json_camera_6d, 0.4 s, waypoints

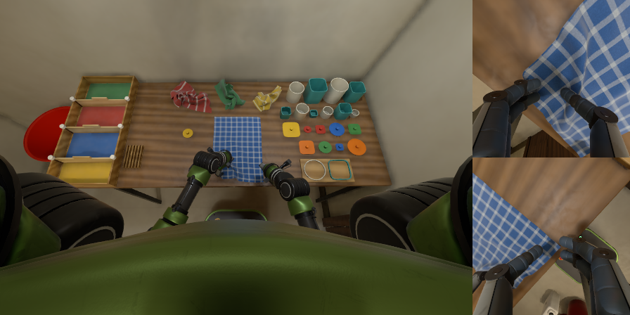R 143 75 850, 0 11 99, 67 74 -8, 25, tips 0 -21 145, 12 20 146, -12 20 146. L -58 52 924, 0 36 93, 71 -66 26, 29, tips 0 22 146, 12 -24 146, -12 -24 146. Base. Head 0 69. Camera 905, 0 -36 -93
{"right": {"position": [0.143, 0.075, 0.850], "rotation": [0.742, -0.667, 0.070, 0.671, 0.737, -0.083], "gripper": 0.025, "thumb": [0.000, -0.021, 0.145], "index": [0.012, 0.020, 0.146], "middle": [-0.012, 0.020, 0.146]}, "left": {"position": [-0.058, 0.052, 0.924], "rotation": [-0.707, -0.659, 0.258, 0.707, -0.659, 0.256], "gripper": 0.029, "thumb": [0.000, 0.022, 0.146], "index": [0.012, -0.024, 0.146], "middle": [-0.012, -0.024, 0.146]}, "base": [0.000, 0.000, 0.000], "head": [0.000, 1.200]}

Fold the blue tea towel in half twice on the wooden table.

{"right": {"position": [0.143, 0.076, 0.850], "rotation": [0.742, -0.667, 0.069, 0.671, 0.737, -0.083], "gripper": 0.025, "thumb": [0.000, -0.022, 0.145], "index": [0.012, 0.021, 0.146], "middle": [-0.012, 0.020, 0.146]}, "left": {"position": [-0.059, 0.048, 0.909], "rotation": [-0.556, -0.774, 0.302, 0.831, -0.519, 0.201], "gripper": 0.031, "thumb": [0.000, 0.024, 0.145], "index": [0.012, -0.024, 0.146], "middle": [-0.012, -0.024, 0.146]}, "base": [0.000, 0.000, 0.000], "head": [0.000, 1.199]}
